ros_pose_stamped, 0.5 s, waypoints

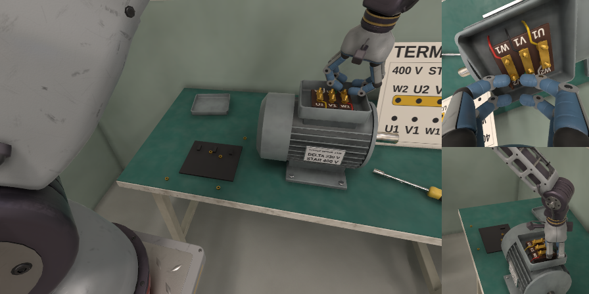R 802 -360 229, 14 8 -99, 32 94 12, 14, tips 18 -15 131, 18 15 131, -18 14 130, -18 -14 131. Base. Camera 225 -215 535, 70 23 -68, 25 -96 -7
pose: {position: {x: 0.8020, y: -0.3604, z: 0.2291}, orientation: {x: 0.168, y: 0.982, z: 0.053, w: 0.063}}
gripper: {position: 0.0136}
thumb: {thumb_x: 0.0184, thumb_y: -0.0148, thumb_z: 0.1308}
index: {index_x: 0.0184, index_y: 0.0148, index_z: 0.1306}
middle: {middle_x: -0.0184, middle_y: 0.0143, middle_z: 0.1301}
ring: {ring_x: -0.0184, ring_y: -0.0142, ring_z: 0.1307}
base: {forward: 0.0000, left: 0.0000, turn_left: 0.000}

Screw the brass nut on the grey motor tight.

pose: {position: {x: 0.8003, y: -0.3439, z: 0.2293}, orientation: {x: -0.271, y: 0.958, z: 0.092, w: 0.031}}
thumb: {thumb_x: 0.0184, thumb_y: -0.0148, thumb_z: 0.1309}
index: {index_x: 0.0184, index_y: 0.0156, index_z: 0.1307}
middle: {middle_x: -0.0184, middle_y: 0.0135, middle_z: 0.1300}
ring: {ring_x: -0.0184, ring_y: -0.0142, ring_z: 0.1308}
base: {forward: -0.0002, left: 0.0000, turn_left: 0.000}
